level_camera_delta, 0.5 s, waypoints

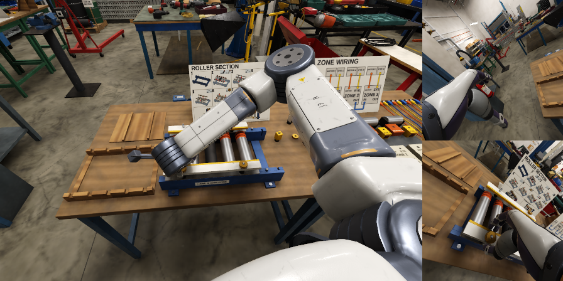R -101 520 364, 0 100 0, 3 0 100, 39, tips 15 19 124, 24 73 125, 7 73 125, -10 40 66, -21 39 60. L -530 167 88, -19 91 38, 41 42 -81, 96, tips 15 12 123, 21 -106 124, 4 -106 125, -13 -107 122, -28 -104 102. Base. Camera 651, 0 72 69, 100 0 0

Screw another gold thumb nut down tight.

R500500499499379500501t499500500i500500500m500500500r500500500l500500500 L500500500
